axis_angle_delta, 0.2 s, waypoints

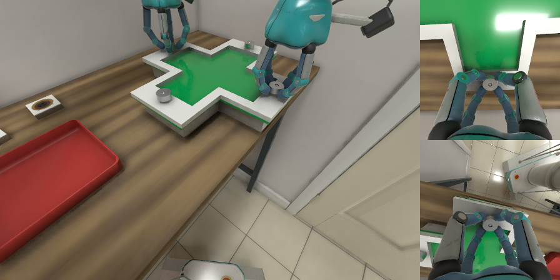R 438 -85 70, 0 1 -100, -42 91 1, 26, tips 0 -20 123, 20 0 123, 0 20 123, -20 0 123. L 597 147 71, 0 0 -100, -99 -15 0, 26, tips 0 20 123, 20 0 123, 0 -19 122, -19 0 122. Base. Head 5 49. Camera 154 7 242, 65 6 -76, 9 -100 0

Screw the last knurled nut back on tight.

right position: -0.1 0.0 0.0; rotation: 0.00 -0.01 1.00 51.4; gripper: 3.5; thumb: 0.0 -0.4 0.0; index: 0.5 0.0 0.0; middle: 0.0 0.5 0.0; ring: -0.4 0.0 0.0
left position: 0.0 0.0 0.0; rotation: 0.00 0.00 1.00 51.5; gripper: 3.5; thumb: 0.0 0.5 0.0; index: 0.4 0.0 0.0; middle: 0.0 -0.5 0.1; ring: -0.5 0.0 0.1
base: 0.0 0.0 0.0
